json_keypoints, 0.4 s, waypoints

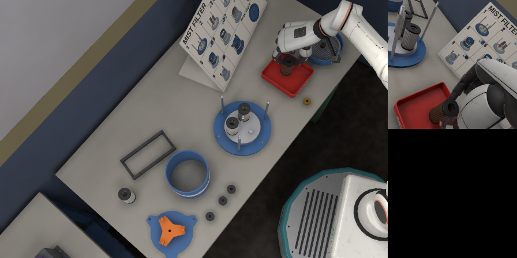R 475 -429 952, 0 0 -100, 99 17 0, 22, tips 22 36 177, 22 95 178, 9 64 89, -14 61 79, -31 59 72. Camera 474 298 2308, 18 -27 -95, -95 -29 -9
{"arm": {"points": [474.4, -428.8, 1071.6, 453.7, -432.6, 951.6, 495.4, -425.3, 951.6], "thumb": [21.8, 36.3, 176.6], "index": [21.5, 95.3, 177.7], "middle": [9.2, 64.5, 88.7], "ring": [-14.1, 61.5, 79.2], "little": [-30.9, 59.4, 71.9]}}

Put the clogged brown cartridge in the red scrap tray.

{"arm": {"points": [473.9, -428.3, 1066.5, 460.7, -430.9, 946.5, 487.5, -426.2, 946.5], "thumb": [22.6, 44.2, 175.2], "index": [22.5, 88.0, 176.0], "middle": [9.3, 64.0, 89.1], "ring": [-14.5, 61.1, 79.2], "little": [-30.1, 58.9, 72.5]}}
